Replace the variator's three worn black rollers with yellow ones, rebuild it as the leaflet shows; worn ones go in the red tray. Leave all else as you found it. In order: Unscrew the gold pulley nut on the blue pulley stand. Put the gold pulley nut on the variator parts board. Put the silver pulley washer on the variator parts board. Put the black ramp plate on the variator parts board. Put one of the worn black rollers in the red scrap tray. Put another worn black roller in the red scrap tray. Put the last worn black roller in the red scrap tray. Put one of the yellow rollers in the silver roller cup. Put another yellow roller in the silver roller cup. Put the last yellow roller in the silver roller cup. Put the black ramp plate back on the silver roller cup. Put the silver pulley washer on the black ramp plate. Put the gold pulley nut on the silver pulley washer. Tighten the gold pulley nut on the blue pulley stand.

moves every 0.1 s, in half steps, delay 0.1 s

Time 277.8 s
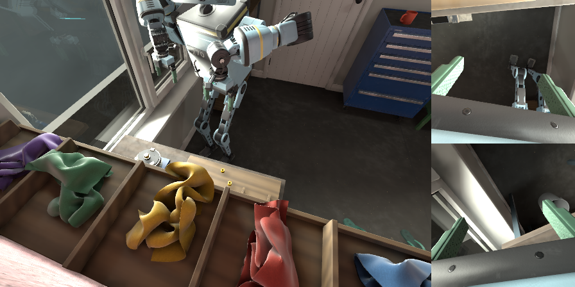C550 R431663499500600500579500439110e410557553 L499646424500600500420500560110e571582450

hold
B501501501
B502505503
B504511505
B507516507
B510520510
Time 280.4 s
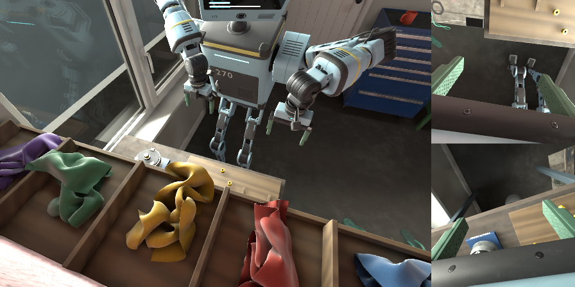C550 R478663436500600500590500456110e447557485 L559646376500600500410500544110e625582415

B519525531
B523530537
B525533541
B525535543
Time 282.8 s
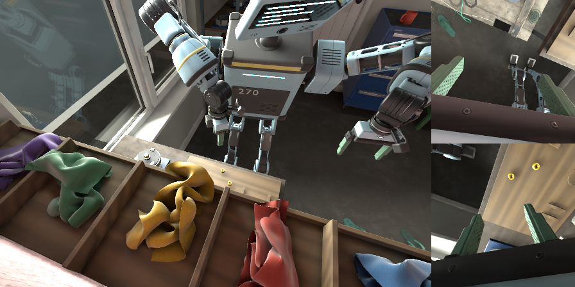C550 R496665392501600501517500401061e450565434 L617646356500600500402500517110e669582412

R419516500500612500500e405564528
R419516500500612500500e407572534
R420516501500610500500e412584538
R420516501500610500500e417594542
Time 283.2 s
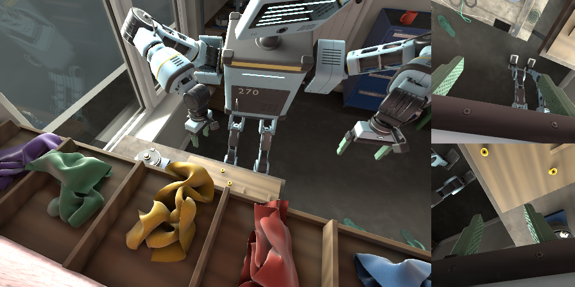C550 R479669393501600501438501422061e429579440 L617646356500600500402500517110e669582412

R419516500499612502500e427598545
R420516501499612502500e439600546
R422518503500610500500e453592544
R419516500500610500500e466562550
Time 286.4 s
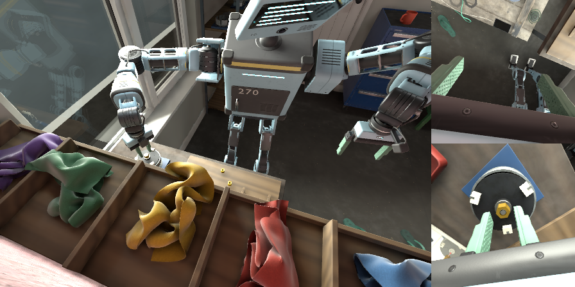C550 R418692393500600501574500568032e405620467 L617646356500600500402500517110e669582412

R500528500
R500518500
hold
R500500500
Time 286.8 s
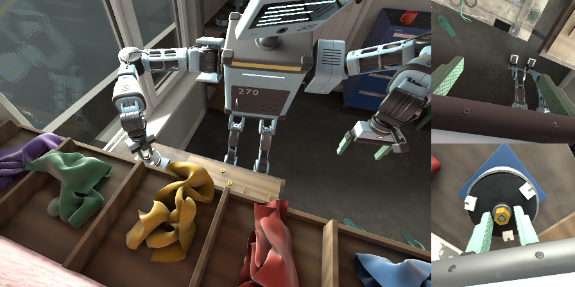C550 R418696393500600501576500566032e405621466 L617646356500600500402500517110e669582412

hold
R500500500500500500468
hold
hold
R502500501501496498500
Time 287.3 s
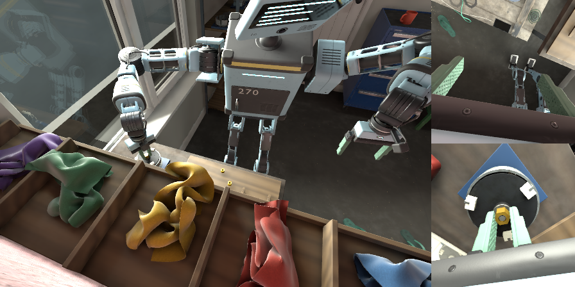C550 R418696393500600500576500566019e405621466 L616646356500600500402500517110e669582412

R502500501501488498500
R502500501500478500500
R502500501500464500500e500494500
R502500501500446500500
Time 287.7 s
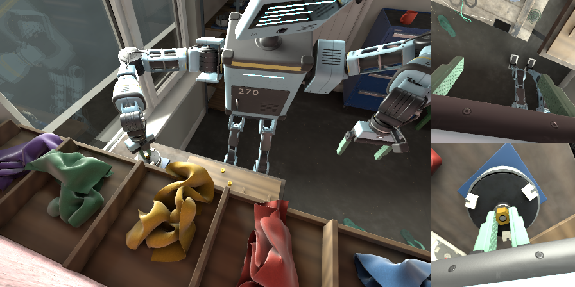C550 R418696393500600501570500572018e405621466 L617646356500600500402500517110e669582412

R502500501502426501500
R502500501502408501500
R502500501500394500500
R500500500503388500500e500496500
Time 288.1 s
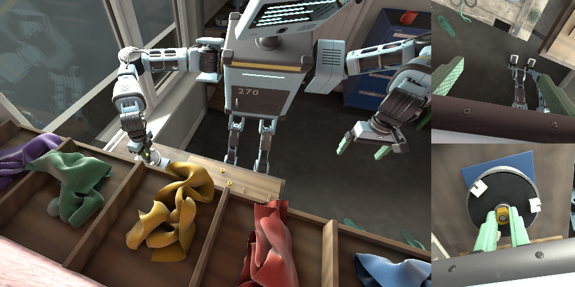C550 R418696393500600501524499597018e405621466 L616646356500600500402500517110e669582412

R500500500502388501500
R501500498500388500500
R501500498500386500500
R501500498500386500500e501494493
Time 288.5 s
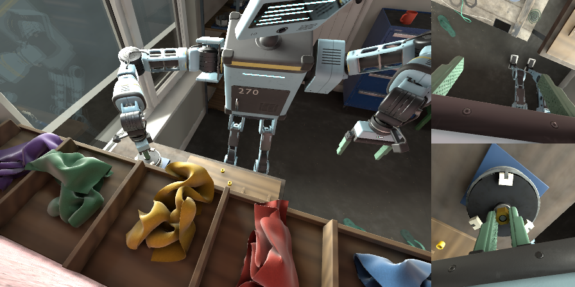C550 R418696393500600501443500582018e405621466 L616646356500600500402500517110e669582412

R501500498500386500500
R502500497502386501500
R502500497502388501500
R502500497500388500500
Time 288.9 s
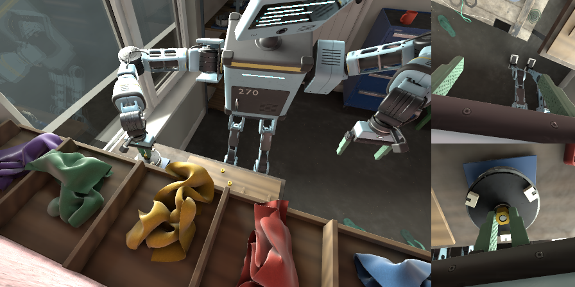C550 R418696394500600501401500511018e405621466 L616646356500600500402500517110e669583412

R504500495501386498500e501496496
R505500496501386498500
R505500496501386498500
R505500496501386498500
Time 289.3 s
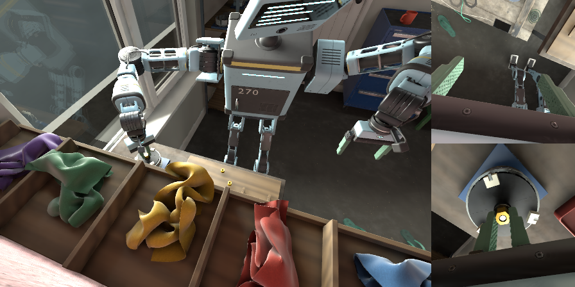C550 R418696394500600501426501433018e405621466 L616646356500600500402500517110e669582412

R507500498501388498500e500496500
R507500498501388498500
R507500498501386498500
R507500501501386498500
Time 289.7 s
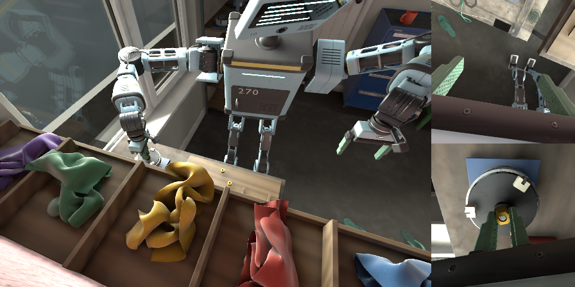C550 R417696393500600501502501400018e405621466 L616646356500600500402500517110e669582412

R507500501501386498500e500496497
R507500501503386500500
R507500501503386500500
R506500502503388500500
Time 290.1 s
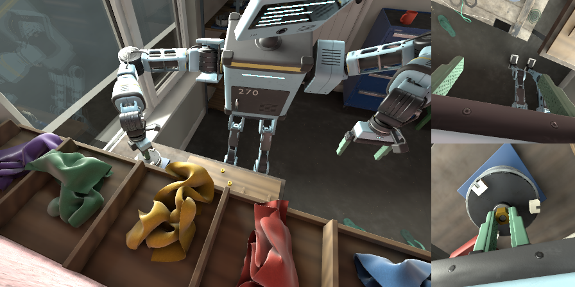C550 R418696393500600500577500436018e405621466 L616646356500600500402500517110e669583412

R506500502503396500500e501496496
R505500504503434500500
R503500502503476500500
hold
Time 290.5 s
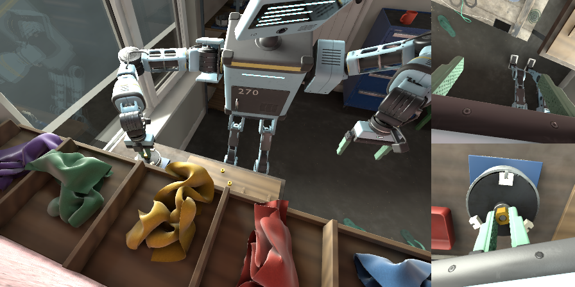C550 R418696393500600500600500501018e405621466 L616646356500600500402500517110e669582412

hold
R502500501503534500514
R500500500503572500509
R500500500500596500500
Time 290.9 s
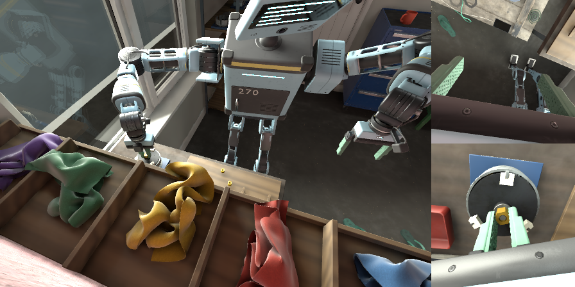C550 R418696393500600500600500493021e405621466 L616646356500600500402500517110e669582412

R500500500500608500500e500496500
R500500500500612500500
R498500499500612500500
R500502500500614500500
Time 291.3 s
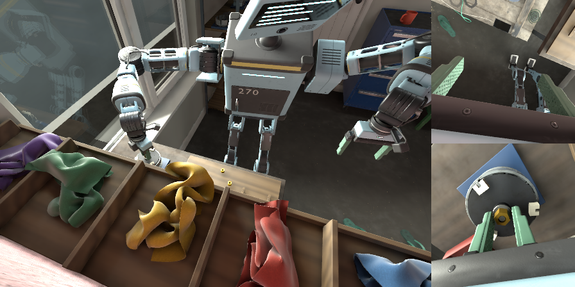C550 R418696393500600501566500425027e406621465 L617646356500600500402500517110e669582412

R500500500500614500500e500496500
R500500500500612500500
R500498500500612500500
R500500500500614500500
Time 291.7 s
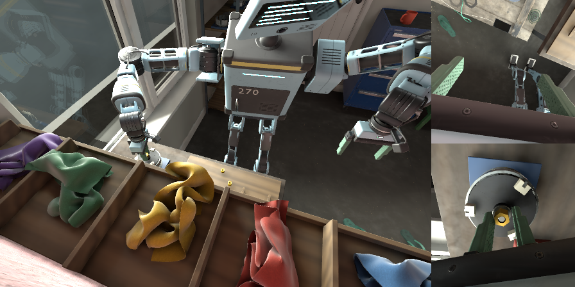C550 R418696393500600501488501401027e406621465 L617646356500600500402500517110e669582412

R500500500499614502500e500496500
R500500500499614502500
R500500500500612500500
R499502502500612500500
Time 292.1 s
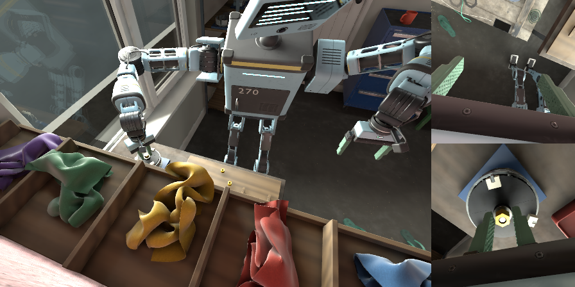C550 R418696393500600501417500444027e406621465 L617646356500600500402500517110e669582412

R500500500500614500500e500496497
R500500500500614500500
R500498500499612502500
R500498500499612502500
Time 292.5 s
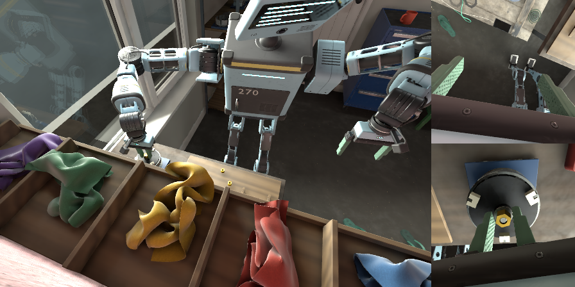C550 R418696393500600501403500526027e406621465 L617647356500600500402500517110e669583412

R500500500500614500500
R500502500500614500500e500496500
R501500498500612500500
R501500498500612500500
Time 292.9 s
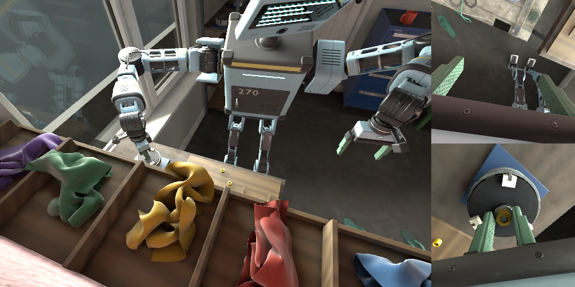C550 R418696393500600501456499590027e406621465 L617646356500600500402500517110e669582412

R499502502500614500500
R499500502499608502500e500496500
R500500500500570500500
R501498498500526500500
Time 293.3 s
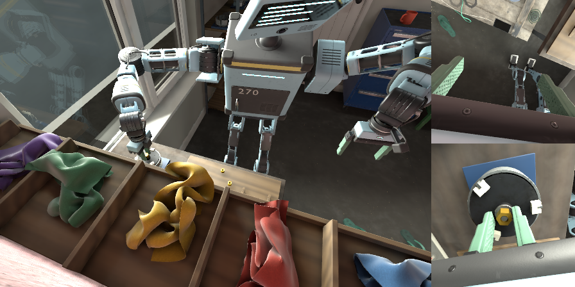C550 R418696393500600501537499593027e406621465 L617646356500600500402500517110e669582412

hold
R500500500
R500500500500500500486
R500500500500496500500
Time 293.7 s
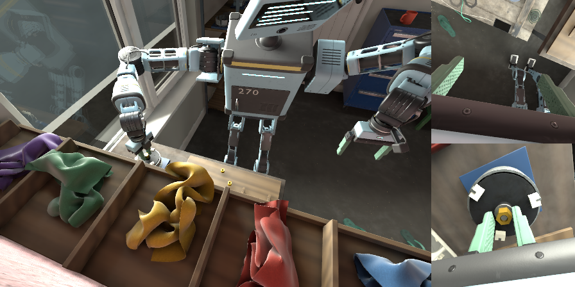C550 R418696393500600501548499588027e406620465 L617646356500600500402500517110e669582412

R500500500500486500500
R500500497500464500500
R500500497500440500500
R500500497500414500500
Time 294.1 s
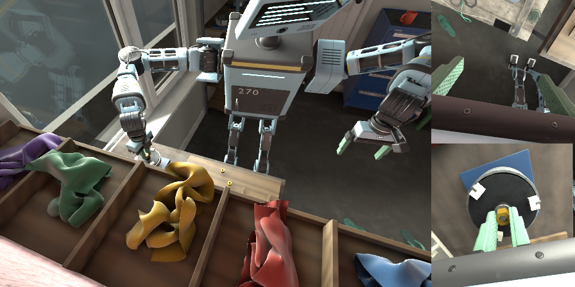C550 R418696393500600501536499593018e406621465 L617646356500600500402500517110e669582412

R500500497500396500500
R500500497500388500500e500496500
R500500497501386498500
R500500497501386498500
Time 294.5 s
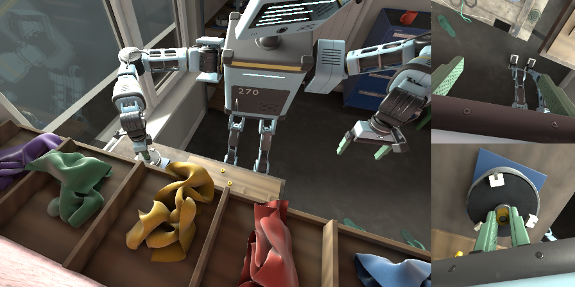C550 R418696393500600501466499594018e406621465 L617646356500600500402500517110e669582412

R500500497500386500500
R500500497500386500500e500496500
R501500496500386500500
R501500496500384500500
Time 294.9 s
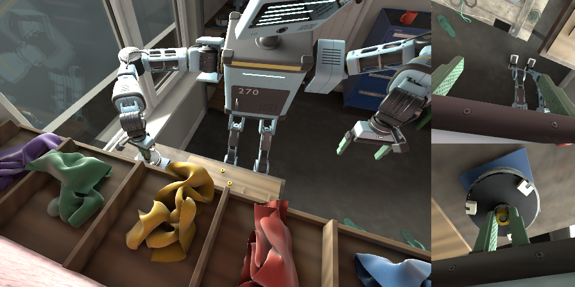C550 R418696393500600501407499537018e406621465 L617646356500600500402500517110e669582412

R501500496500384500500
R501500496501386498500e500496497
R501500496501386498500
R501500496498386499500
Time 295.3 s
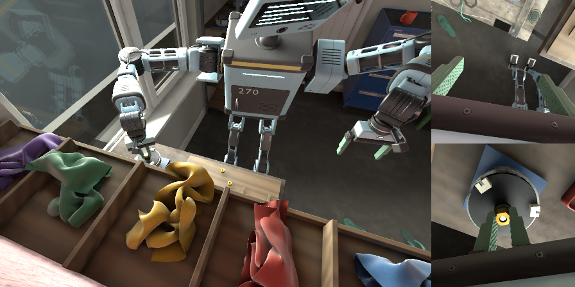C550 R418696393500600501411500454018e406621465 L616646356500600500402500517110e669582412

R501500496498386499500
R501500496500386497500e501496496
R501500496501386498500
R501500496500386500500
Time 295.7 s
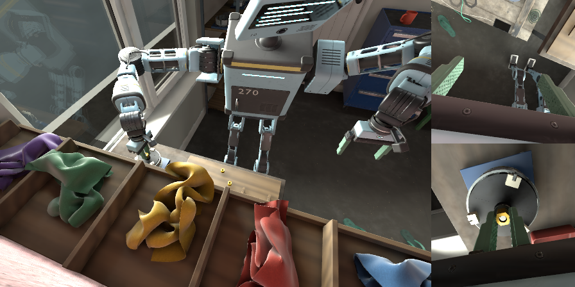C550 R418696393500600501476501403018e405621465 L617646356500600500402500517110e669582412

R502500497500384500500
R502500497501384498500e500496500
R501500498501386498500
R501500498500386500500
